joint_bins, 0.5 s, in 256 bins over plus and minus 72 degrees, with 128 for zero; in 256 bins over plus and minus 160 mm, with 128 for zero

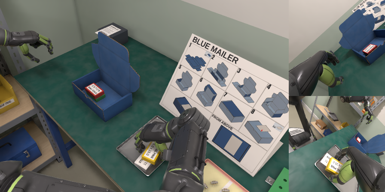R joints 64 59 -77 81 118 -72 -87, 447 -286 837, -1 3 -100, -14 99 3, 57, tips 15 9 124, 24 81 125, 7 80 125, -10 40 59, -22 40 54. L joints 8 49 1 122 51 -60 6, 487 283 952, 35 -13 -93, -87 32 -37, 46, tips 15 -16 124, 24 -77 125, 6 -77 125, -10 -40 66, -21 -39 59. Torso joints 413. Base. Camera 84 -545 1506, 57 45 -69, 61 -79 0

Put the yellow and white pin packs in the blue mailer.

125 126 128 125 128 130 125 142 128 130 128 128 128 128 128 128 128 128 128 130 129 127 131 128 128 128 128 128 128 128 122 128 128 128 128 128 128 128 128 128 128 128 128 128 128 128 128 128 128 128
